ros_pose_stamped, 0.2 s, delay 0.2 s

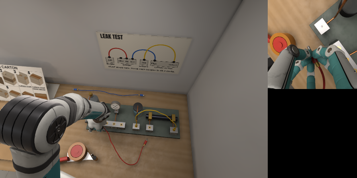R 430 132 173, -7 33 -94, 21 -92 -34, 15, tips 0 -11 143, 11 -3 142, 13 11 144, -13 11 144, -10 -3 142. Base. Camera 235 -199 1069, 49 19 -85, 37 -93 0
pose: {position: {x: 0.4302, y: 0.1318, z: 0.1725}, orientation: {x: -0.979, y: -0.110, z: 0.019, w: 0.172}}
gripper: {position: 0.0145}
thumb: {thumb_x: 0.0000, thumb_y: -0.0110, thumb_z: 0.1431}
index: {index_x: 0.0108, index_y: -0.0032, index_z: 0.1418}
middle: {middle_x: 0.0133, middle_y: 0.0109, middle_z: 0.1437}
ring: {ring_x: -0.0134, ring_y: 0.0115, ring_z: 0.1438}
little: {little_x: -0.0100, little_y: -0.0026, little_z: 0.1419}
base: {forward: 0.0000, left: 0.0000, turn_left: 0.000}

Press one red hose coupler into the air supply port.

pose: {position: {x: 0.4271, y: 0.1406, z: 0.1717}, orientation: {x: -0.978, y: -0.114, z: 0.020, w: 0.172}}
gripper: {position: 0.0000}
thumb: {thumb_x: 0.0000, thumb_y: -0.0094, thumb_z: 0.1423}
index: {index_x: 0.0083, index_y: -0.0029, index_z: 0.1404}
middle: {middle_x: 0.0061, middle_y: 0.0080, middle_z: 0.1404}
ring: {ring_x: -0.0065, ring_y: 0.0092, ring_z: 0.1411}
little: {little_x: -0.0073, little_y: -0.0024, little_z: 0.1405}
